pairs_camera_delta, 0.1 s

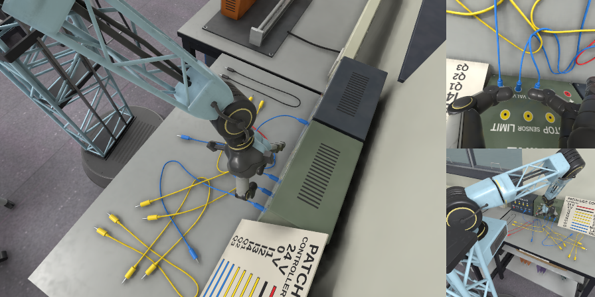R 94 86 648, 30 57 76, 43 -80 43, 26, tips 0 -26 157, 30 124 157, 0 23 160, -30 122 159. Camera 712, 3 -46 -89

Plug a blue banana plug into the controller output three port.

position x=-16 y=-19 z=-10 rotation rx=+1.1 ry=+3.4 rz=+8.4 grip=-1 thumb thumb_x=+0 thumb_y=+1 thumb_z=+0 index index_x=+0 index_y=+0 index_z=+0 middle middle_x=+0 middle_y=+0 middle_z=+0 ring ring_x=+0 ring_y=+4 ring_z=-4
